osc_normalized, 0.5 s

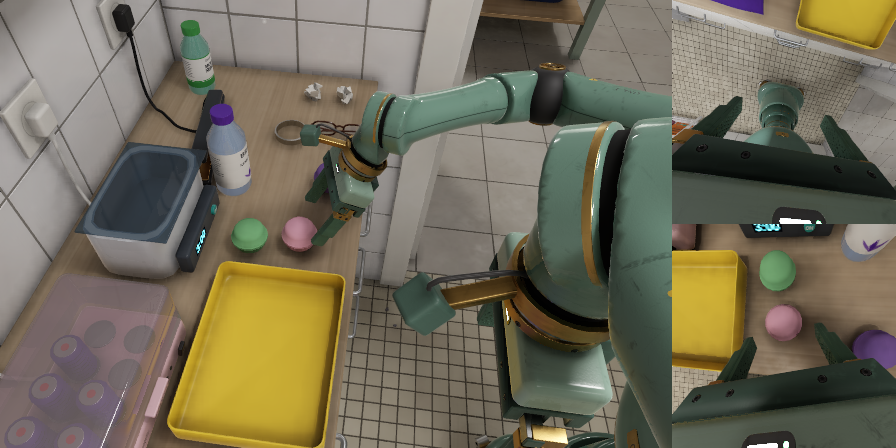R 605 -296 920, 47 13 -87, 27 -96 0, 82. L 409 51 1155, 0 0 -100, 0 -100 0, 110. Camera 528 218 1527, 6 -64 -77, -99 -12 3

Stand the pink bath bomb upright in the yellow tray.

[0.155, 0.056, -0.271, -0.004, 0.003, 0.099, -0.49, 0.000, 0.000, 0.000, 0.000, 0.000, 0.000, -1.00]
